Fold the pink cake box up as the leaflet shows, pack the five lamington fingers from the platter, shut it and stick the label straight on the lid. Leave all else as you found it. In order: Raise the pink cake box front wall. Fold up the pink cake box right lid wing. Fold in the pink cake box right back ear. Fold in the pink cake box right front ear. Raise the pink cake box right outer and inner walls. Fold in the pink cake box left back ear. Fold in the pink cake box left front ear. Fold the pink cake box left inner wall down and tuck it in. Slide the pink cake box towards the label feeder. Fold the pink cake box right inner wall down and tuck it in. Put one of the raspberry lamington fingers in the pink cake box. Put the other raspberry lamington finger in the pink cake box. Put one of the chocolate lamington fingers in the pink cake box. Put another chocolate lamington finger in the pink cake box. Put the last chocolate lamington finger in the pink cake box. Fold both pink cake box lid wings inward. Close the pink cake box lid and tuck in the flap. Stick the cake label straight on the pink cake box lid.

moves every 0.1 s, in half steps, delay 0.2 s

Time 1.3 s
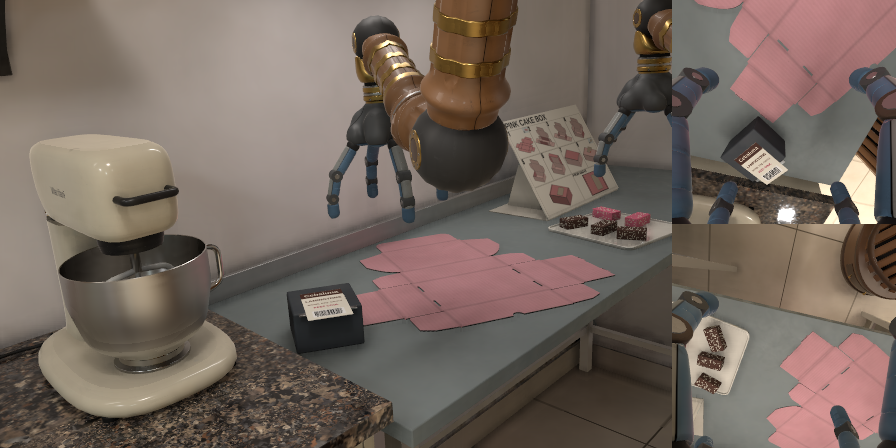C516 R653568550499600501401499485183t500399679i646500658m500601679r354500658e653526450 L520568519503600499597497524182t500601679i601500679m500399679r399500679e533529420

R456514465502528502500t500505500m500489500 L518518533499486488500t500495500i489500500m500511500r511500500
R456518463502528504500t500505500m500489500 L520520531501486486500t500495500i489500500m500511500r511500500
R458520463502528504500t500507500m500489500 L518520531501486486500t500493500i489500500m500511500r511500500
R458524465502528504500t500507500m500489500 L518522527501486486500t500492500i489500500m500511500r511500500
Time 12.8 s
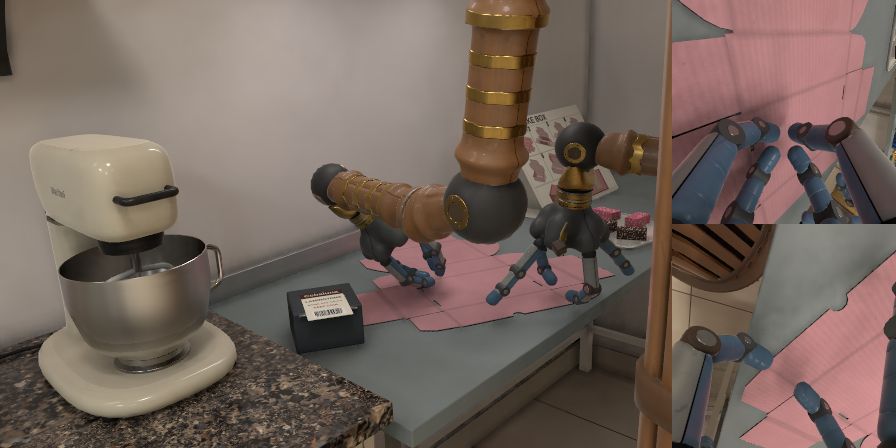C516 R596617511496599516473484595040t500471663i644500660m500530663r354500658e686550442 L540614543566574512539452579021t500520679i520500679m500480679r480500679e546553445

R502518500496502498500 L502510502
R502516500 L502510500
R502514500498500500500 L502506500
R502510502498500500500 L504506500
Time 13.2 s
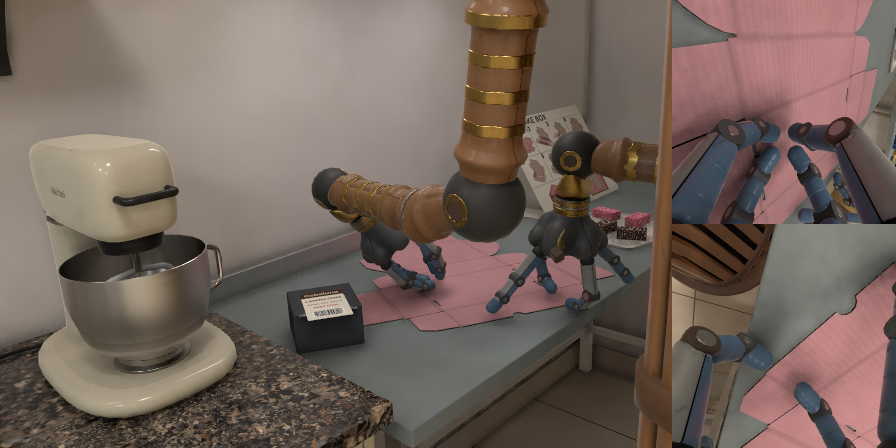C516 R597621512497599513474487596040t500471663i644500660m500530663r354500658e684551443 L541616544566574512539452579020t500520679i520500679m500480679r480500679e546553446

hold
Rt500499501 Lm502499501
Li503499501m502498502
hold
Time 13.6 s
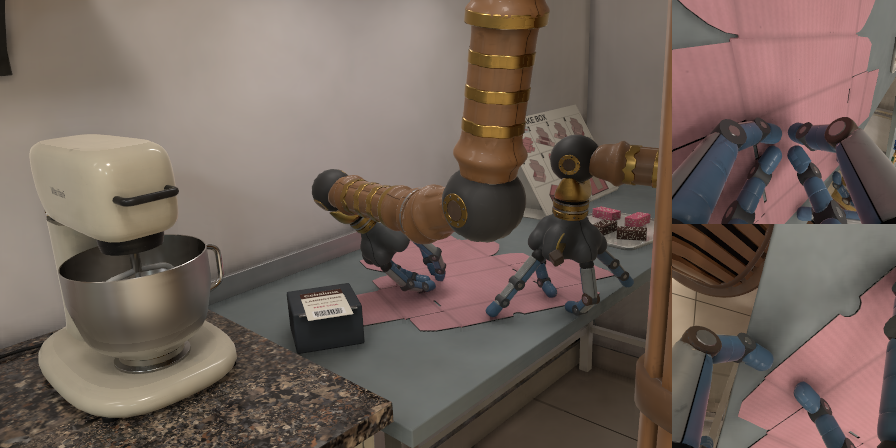C516 R597623512497599511473488596039t500471662i644500660m500530663r354500658e684551444 L540617544566574512539452579019t500520679i518501678m499482678r480500679e546553446

Li504499502
Lm503497502
R500502502t500498502 Li505498502m503496502
R500502504
R500500504 Li506498503m503495502
R500502504
R500502506 Lm504495502
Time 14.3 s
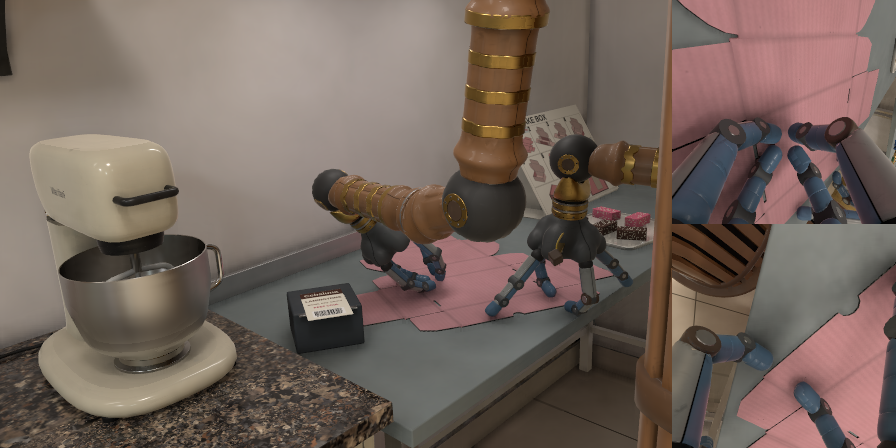C516 R596623513497599511473488596040t500470662i644500660m500530663r354500658e683551444 L541617544566574512539452579018t500520679i518500678m499482678r480500679e546553446

R500502506 Li506498503m504494502
R500502506 Li507499503
R500502504
R500502504 Lm504494503
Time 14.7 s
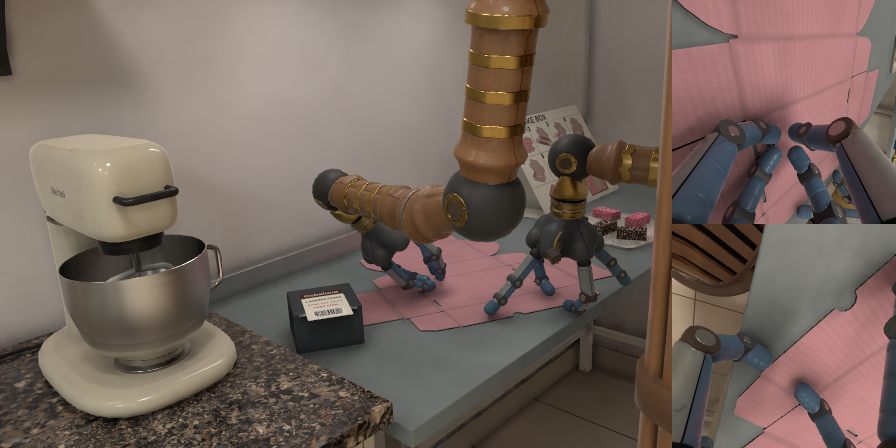C516 R596623514497599511474488596040t500470663i644500660m500530663r354500658e683551445 L541617544566574512539452579019t500520679i518500678m499482678r480500679e546553446

R500502504 Li508499504
R502502504
hold
Li508499504m505493503
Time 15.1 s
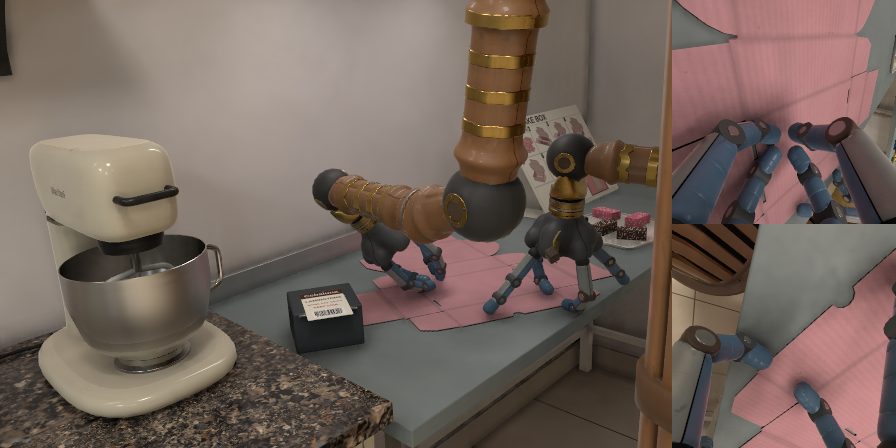C516 R596623515497599511474489596040t500470663i644500660m500530663r354500658e682551445 L541617544566574512539452579019t500520679i518500678m499481678r480500679e546553446

Li509499504
hold
Rt500500502
R500498498 L504508496
R500496498 L506512496i510500504
R500490498 Lm505492503
R500484500t500499500
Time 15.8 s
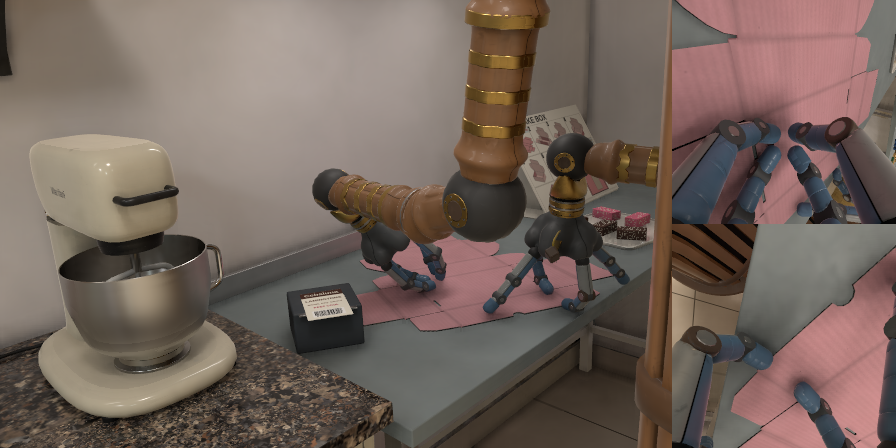C516 R596623515497599511474488596040t500470664i644500660m500530663r354500658e682552445 L541617544566574513539452579019t500520679i518500678m500481678r480500679e546553446

R498480502t500500499
R498478504498500500500t500500498 Li511498504m505490504
R499478508
R499476510498500500500 Li512498505
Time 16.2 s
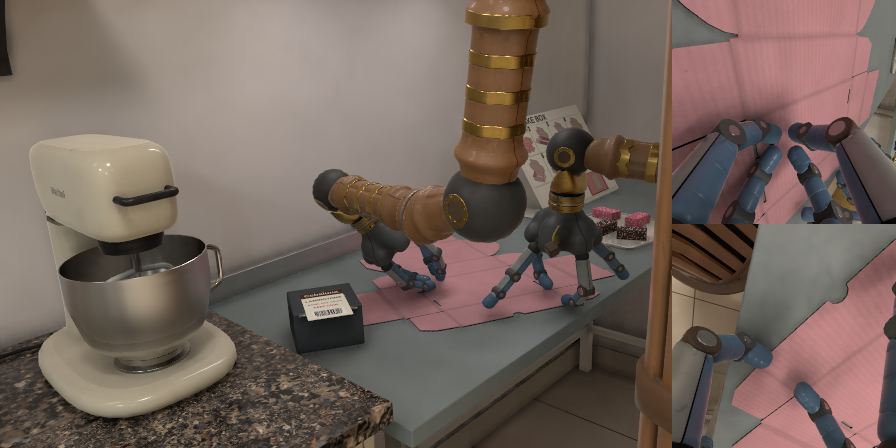C516 R596620515497599512473488596040t500470664i644500660m500530663r354500658e682552445 L541617544566574513539452579019t500520679i518501678m499482678r480500679e546553446

R499476512498500498500 Lm506489505
R497476514498500498500
R497478516 Li512497505
R497480516498500500500 Li513497505m506488505
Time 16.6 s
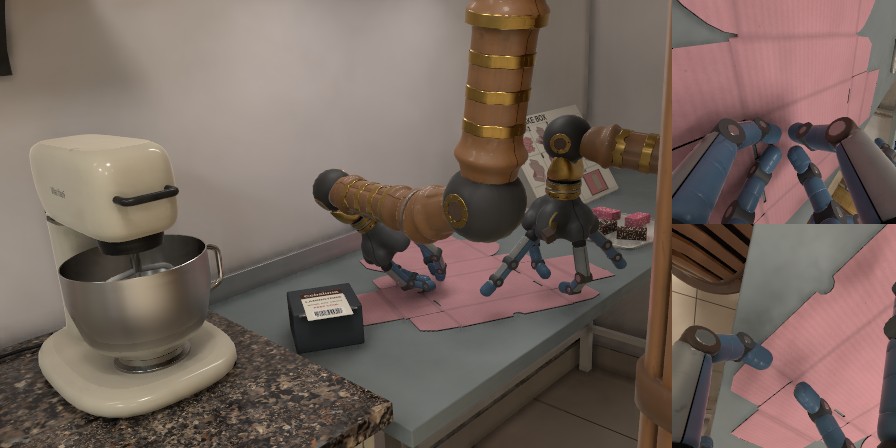C516 R595615518497599510473490596040t500470663i644500660m500530663r354500658e680552448 L541617544566574513539452579019t500520679i519501678m500482678r480500679e546553446

R499488508
Li513497506
Lm506487506
hold
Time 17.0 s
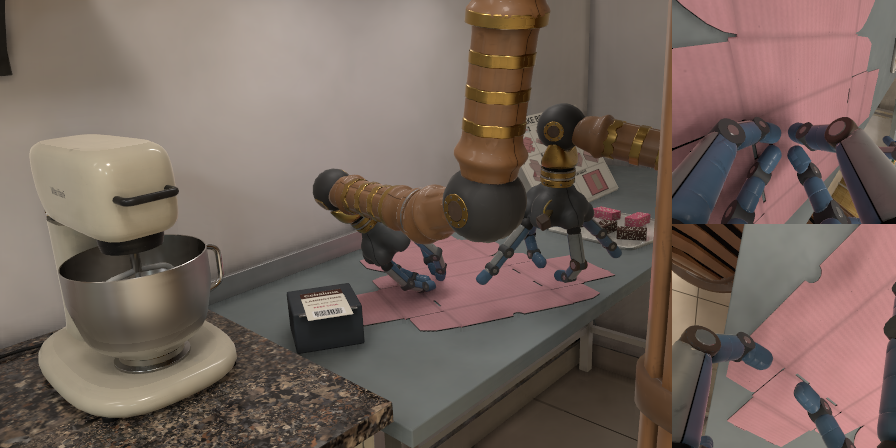C516 R594611521498600509473491596040t500470663i644500660m500530663r354500658e677553450 L541617544566574512539452579019t500520679i519501678m500482678r480500679e546553446

R500500500 Li513497506
hold
R500500500 Li514497505m505487505
R500502500 Lm505486505
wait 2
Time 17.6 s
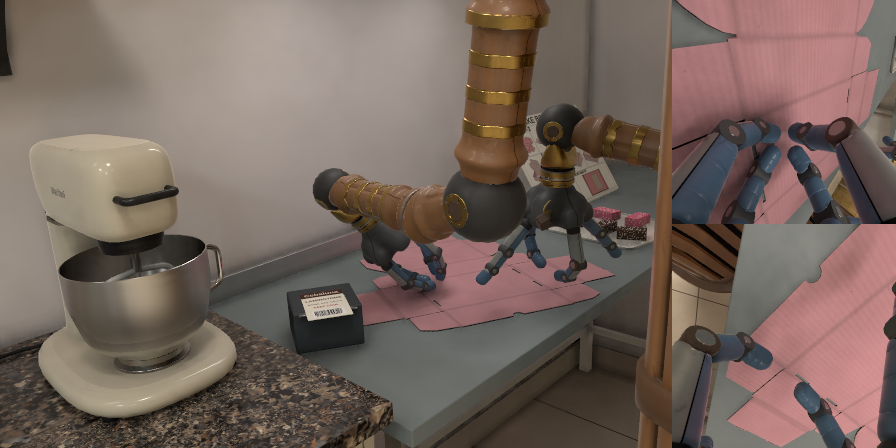C516 R594611521498600509473491596040t500470663i644500660m500530663r354500658e677553450 L541617544566574512539452579019t500520679i519500679m500481679r480500679e546553446

Li514497506
Lm505485506
R502500498
R503502492 L504514496i515497506
R505506488
R507510484502500500500
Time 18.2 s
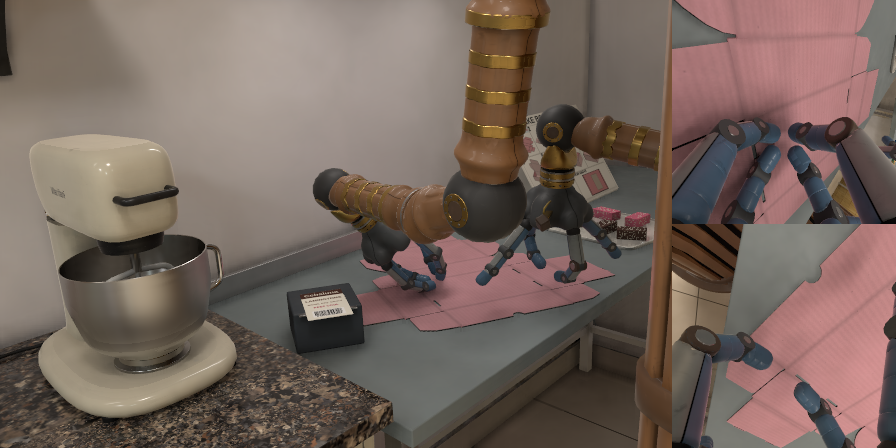C516 R594611520498600509473491596040t500470663i644500660m500530663r354500658e677553450 L541617544566574512539452579020t500520679i519500679m500481679r480500679e546553446

R507512482 L504516496
R505514482504500502500 Lm505484506
R505516484 Li516497506
R505518484 L506518498
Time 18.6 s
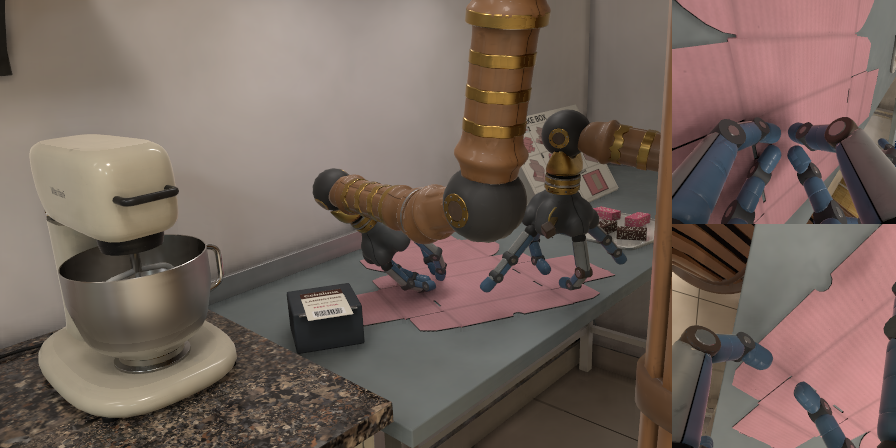C516 R596613517498599510473490596040t500470663i644500660m500530663r354500658e679552448 L541617544566574513539452579019t500520679i519500679m500482678r480500679e546553446

R505520486 Lm505483506
R505520486 L506518496
R505520490 L506520496i517496507
R502522494 Li518496507m506482507
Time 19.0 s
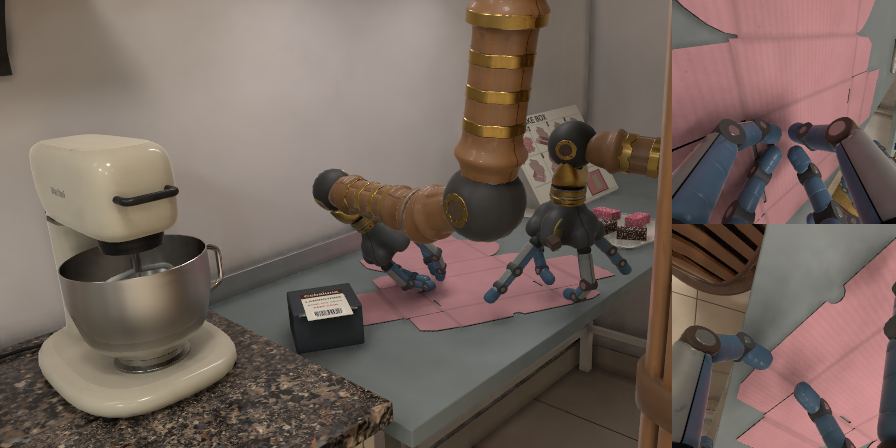C516 R597618514497599511474489596040t500470663i644500660m500530663r354500658e682551445 L541617544566574512539452579019t500520679i518501678m499482678r480500679e546553446

R502520498 Lm507481507
R500514500 L506520498i519495508
R500508500 Li520495508m508480508
hold
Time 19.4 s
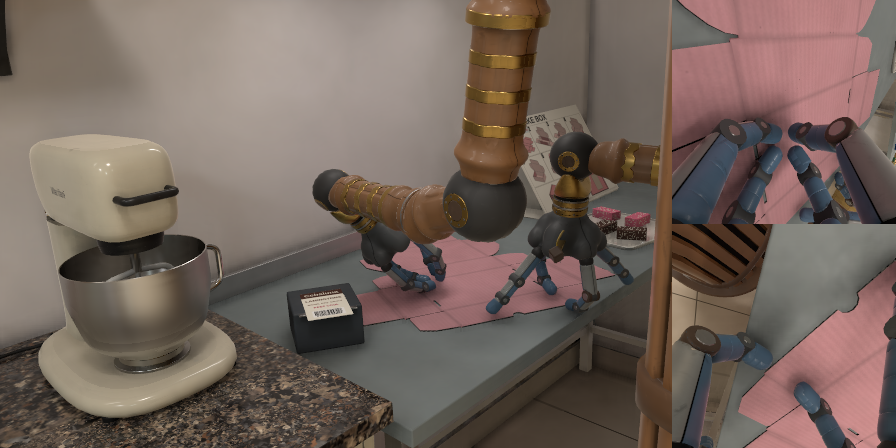C516 R597622513497599511474489596040t500470663i644500660m500530663r354500658e683551444 L541617544565575513539452579018t500520679i517501678m499482678r480500679e546553446

Li521495508m509479508
Li522495508
Rt500500501
R502500500502500500500 Li523494508m510478508
hold
R500502500 Li524494508
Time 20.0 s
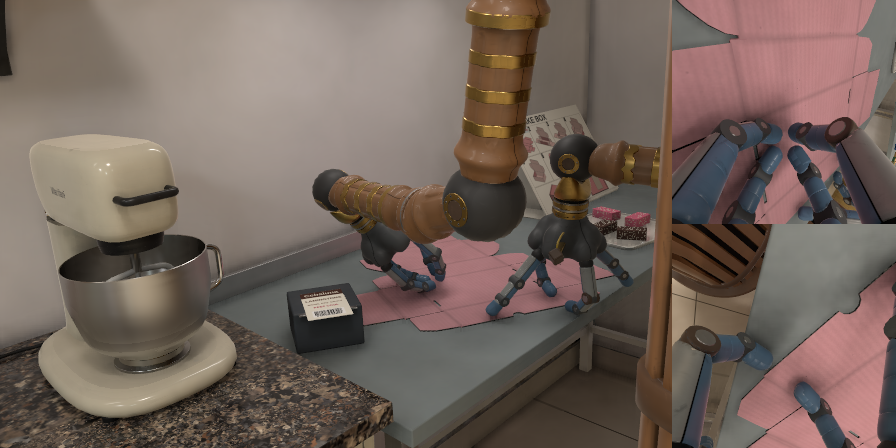C516 R597623513497599511474489596040t500470662i644500660m500530663r354500658e683551444 L541617544566575512539452579019t500520679i517501678m498482678r480500679e546553446

Lm511477509
Rt500499501 Li525494509
L506522496
R498504504 L506526496i525494508m511476508
R496506506t500498501 L506528496m511476508
R497504510t500498502 Li526493508m511475508
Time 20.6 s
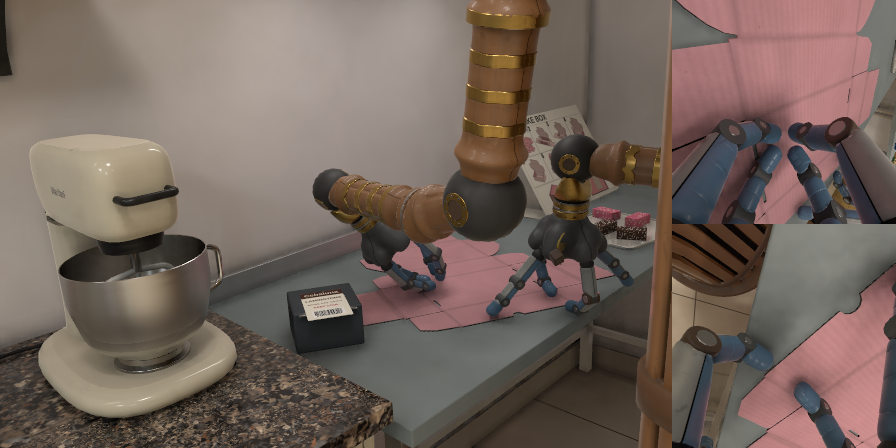C516 R597623513497599512473488596039t500471662i644500660m500530663r354500658e683551444 L541617544566575512539452579019t500520679i518501678m499482678r480500679e546553446

R497504510
R497504510 Lm512474509
R499504510 Li527492509m512473509
R499504510
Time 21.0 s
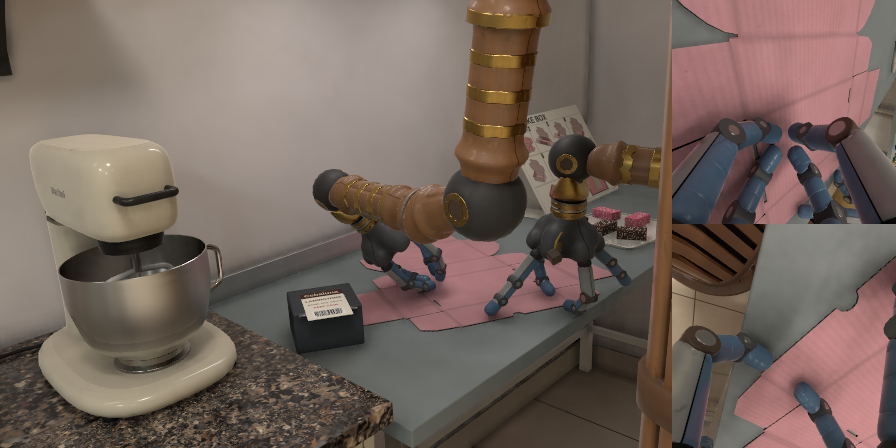C516 R596623514497599511473488596040t500471662i644500660m500530663r354500658e682551445 L541617544565575513539452579018t500520679i518501678m499483678r480500679e546553446

R499504510t500498503 Lm512472509
R497504508 Li528491509
Lm512471509
R498504506
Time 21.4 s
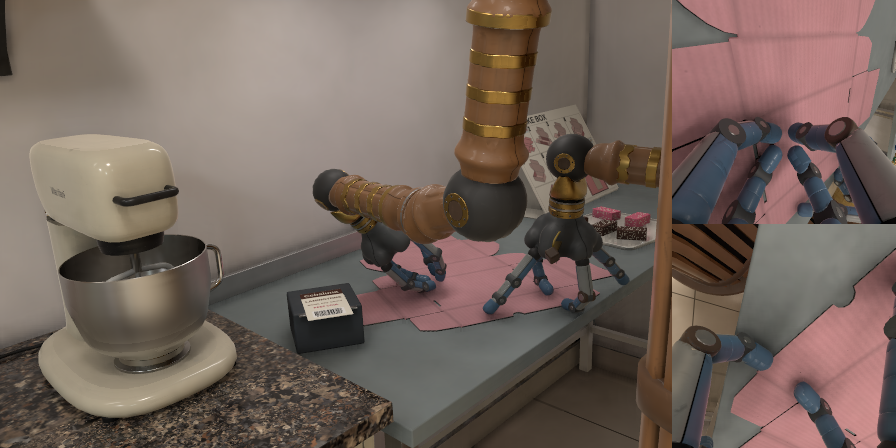C516 R596623515497599511473488596040t500470662i644500660m500530663r354500658e681552446 L541617544565575513539452578018t500520679i518501678m499483678r480500679e546553446

Li529491509m513470509
hold
Li529490510
Lm513469510
R498502504 Li530490510
R498500504 Lm513469509
R498498504
R498496504t500500501 Lm513469509
